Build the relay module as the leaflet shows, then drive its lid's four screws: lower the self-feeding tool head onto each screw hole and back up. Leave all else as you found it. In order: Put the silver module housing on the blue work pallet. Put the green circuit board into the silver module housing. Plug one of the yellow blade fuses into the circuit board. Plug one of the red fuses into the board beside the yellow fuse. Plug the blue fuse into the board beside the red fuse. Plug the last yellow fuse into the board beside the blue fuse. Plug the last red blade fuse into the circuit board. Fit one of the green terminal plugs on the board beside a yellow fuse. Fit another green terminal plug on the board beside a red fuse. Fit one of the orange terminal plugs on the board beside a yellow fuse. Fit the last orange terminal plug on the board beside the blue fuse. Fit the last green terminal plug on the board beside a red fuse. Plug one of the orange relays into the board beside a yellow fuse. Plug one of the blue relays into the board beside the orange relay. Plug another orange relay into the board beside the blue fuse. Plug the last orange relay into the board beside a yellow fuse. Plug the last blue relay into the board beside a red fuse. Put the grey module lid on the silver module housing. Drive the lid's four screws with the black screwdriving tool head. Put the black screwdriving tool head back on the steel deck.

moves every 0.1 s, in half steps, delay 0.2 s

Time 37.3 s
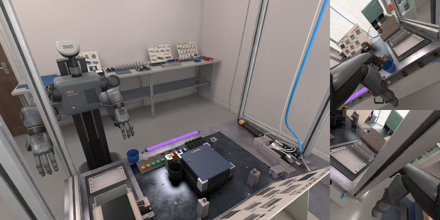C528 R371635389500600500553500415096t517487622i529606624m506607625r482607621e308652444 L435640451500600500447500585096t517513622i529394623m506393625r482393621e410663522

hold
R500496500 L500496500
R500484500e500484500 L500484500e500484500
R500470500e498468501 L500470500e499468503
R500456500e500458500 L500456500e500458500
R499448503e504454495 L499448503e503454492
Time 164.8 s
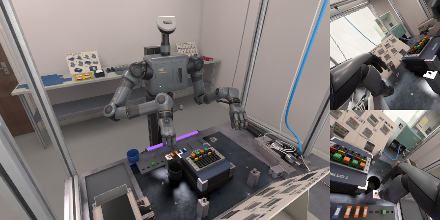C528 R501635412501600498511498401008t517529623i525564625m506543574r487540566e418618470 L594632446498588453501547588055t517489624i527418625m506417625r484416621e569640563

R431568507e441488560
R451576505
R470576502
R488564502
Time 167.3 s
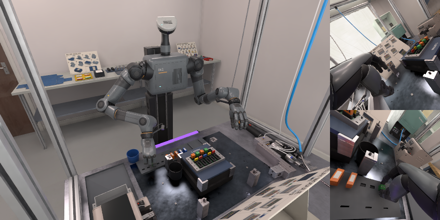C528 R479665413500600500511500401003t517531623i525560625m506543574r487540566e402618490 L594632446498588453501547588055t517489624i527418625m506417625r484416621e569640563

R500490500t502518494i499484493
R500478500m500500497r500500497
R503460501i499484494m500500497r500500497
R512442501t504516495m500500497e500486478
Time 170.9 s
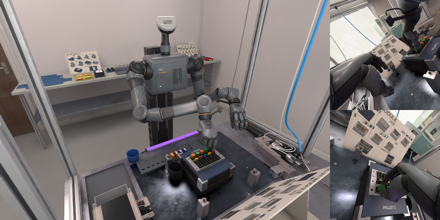C528 R552640415500600500507500400002t516533623i524558624m506545564r486542556e465616459 L594632446498588453501547588055t517489624i527418625m506417625r484416621e569640563

R500516500
R500516500
hold
hold
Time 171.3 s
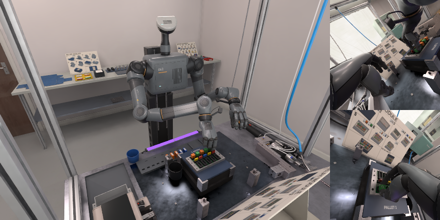C528 R552641415499600499507499400001t516533623i524557624m506545564r486542556e465616459 L594632446498588453501547588055t517489624i527418625m506417625r484416621e569640563

R500510500t503509498i499492497
R500506500t501500500i500500501
R500504500t500499500i500501500
R500500500t500498500i500501500
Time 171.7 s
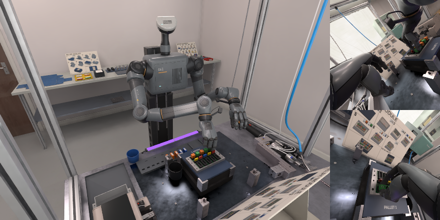C528 R552641415499600499507499400002t516533623i524558624m506545564r486542556e465616459 L594632446498588453501547588055t517489624i527418625m506417625r484416621e569640563

R500494500t500498500i500502500
R500488500t500498500i500503500
R500474500
R495466503
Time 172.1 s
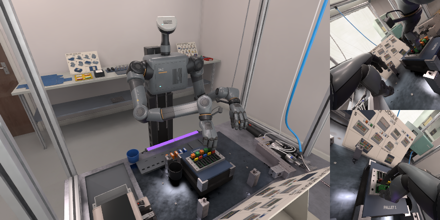C528 R552641415499600500507500400006t516530623i525560625m506545564r486542556e465616459 L594632446498588453501547588055t517489624i527418625m506417625r484416621e569640563

R472478508497498506500t501500500i500502500m500499504r500499503
R445498511491494514500i500502500m500499507r500499505e456504494
R424510515490492519500t501499500m500498507r500500506e436506495
R413512519489492522500m500500506r500499506
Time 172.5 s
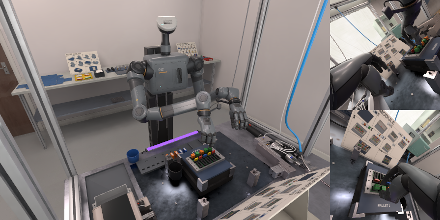C528 R548636416496600498508498400007t516529623i525562625m506544566r487542558e464615458 L595632446498588453501547588055t517489624i527418625m506417625r484416621e569640563

R411514520488490524500i500501500m500500504r500499505
R410516518488490524500
R410520518487492523500m500500502
R411526520489492522500r500500501
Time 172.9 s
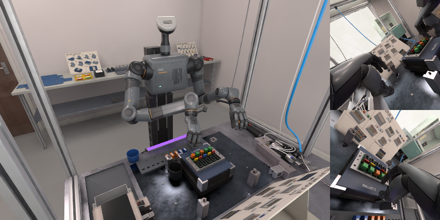C528 R528638419480597487517490402009t517529623i525564625m506544573r487541565e449617458 L594632446498588453501547588055t517489624i527418625m506417625r484416621e569640563

R414532520490492523500e423488513
R419540518489492522500
R435552514491494518500
R451558510494496514500
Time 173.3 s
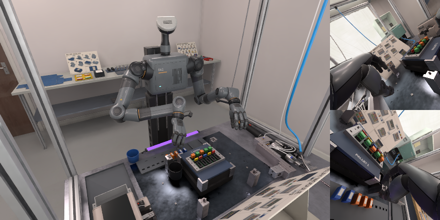C528 R508644423466591476525484405009t517529623i525564625m506544575r487540566e431616461 L594632446498588453501547588055t517489624i527418625m506417625r484416621e569640563

R471550504
R486538503499498503500
R494522501
hold
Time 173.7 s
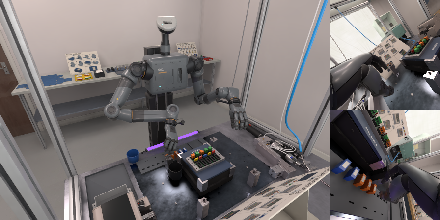C528 R499655424459587471529483406009t517529623i525564625m506544575r487540566e421615466 L594632446498588453501547588055t517489624i527418625m506417625r484416621e569640563

hold
hold
R505510497t500493500i500507500
R507522496t500491500i501508500
R506524499e508504498
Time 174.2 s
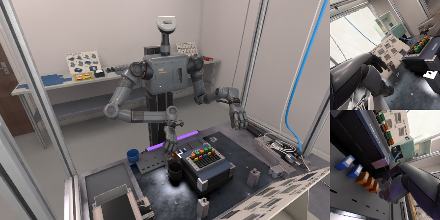C528 R498657424459587471530483406009t517529623i525564625m506544575r487540566e420615466 L594632446498588453501547588055t517489624i527418625m506417625r484416621e569640563

R503520501e504502498
Re502500499
R499504498500502500500
hold
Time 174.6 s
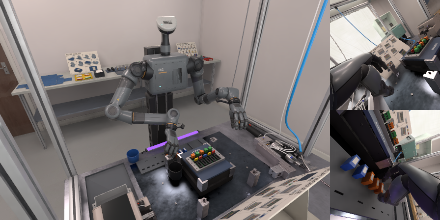C528 R499662424459586471530483406021t517520623i526572625m506543575r487540566e422616466 L594632446498588453501547588055t517489624i527418625m506417625r484416621e569641563

hold
hold
Rm500501501
Rt500505500i499496500
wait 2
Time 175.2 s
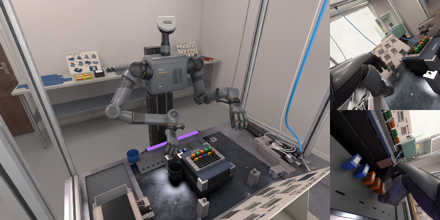C528 R499662424459586471529483406021t517520623i526572625m506543575r487540566e422617466 L594632446498588453501547588055t517489624i527418625m506417625r484416621e569640563

Rt500503500i499496500
Rt500503500
Ri500499500
Rt501505499i500494498m500500499r500500499
Rt502513497i499487496m500500497r500500497
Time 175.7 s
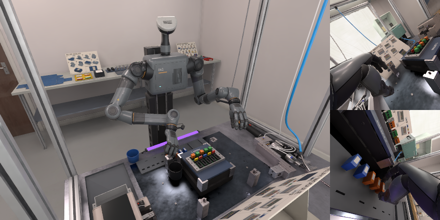C528 R499662424459586471529483406014t516525623i525567625m506544575r487540566e422617466 L594632446498588453501547588055t517489624i527418625m506417625r484416621e569640563

R500494500t502519494i498481493
R500484500m500500497r500500497
R500466500t503519495i499481494m500500497r500500497
R502446499m500500497
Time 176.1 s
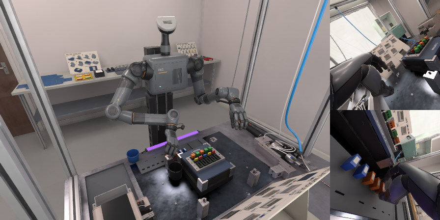C528 R499662424459586471529483406012t516526623i525565624m506544572r487541564e422617466 L594632446498588453501547588055t517489624i527418625m506417625r484416621e569640563

R509428495m500500497r500500497
R516416487m500500497e517480473
R527414474m500500497r500501497
R539422462
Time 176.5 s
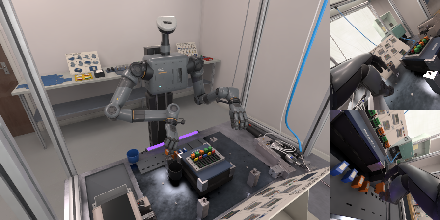C528 R500650423459587471529482406011t515527623i525565625m506544569r487541561e422615464 L594632446498588453501547588055t517489624i527418625m506417625r484416621e569640563

R554436452m500500497r500501498
R564454442498498501500
R571470438
R572484435t505519494m500501499r500501499e570476470
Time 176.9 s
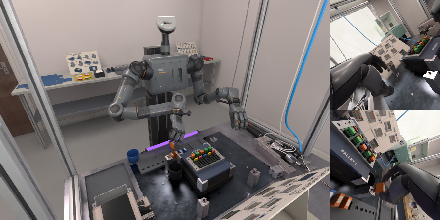C528 R508633415459587472529483406011t515527623i525565625m506544566r487542558e432611457 L594632446498588453501547588055t517489624i527418625m506417625r484416621e569640563

R574492434e572474474
R574494434499498498500e573474480
R565504443
R548526459
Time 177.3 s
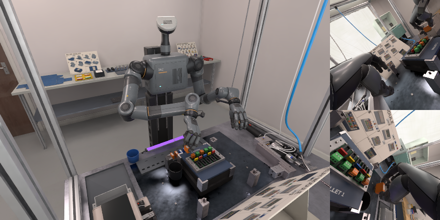C528 R524629401458586471530483406011t515527623i525565625m506545563r486543557e449606450 L594632446498588453501547588055t517489624i527418625m506417625r484416621e568640563

R527536474
R509530491
R500520500
R498510501
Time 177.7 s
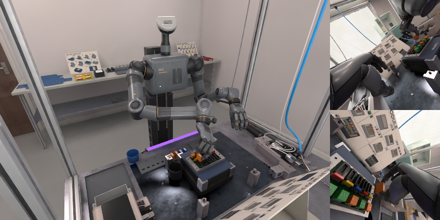C528 R536633392458586471530483406011t515527623i525565625m506545563r486543557e460603449 L595632446498588453501547588055t517489624i527418625m506417625r484416621e569640563

hold
hold
R500504500496506497500t506519495
R500508500495510494500
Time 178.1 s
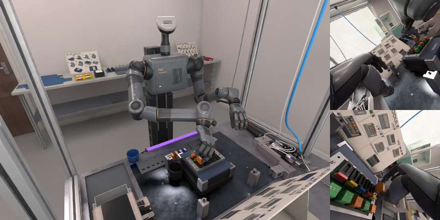C528 R536635391459586470530482406011t515527623i525565625m506545563r486543557e460604450 L594632446498588453501547588055t517489624i527418625m506417625r484416621e569640563

R501510502
R499508503499502498500
hold
R499504498
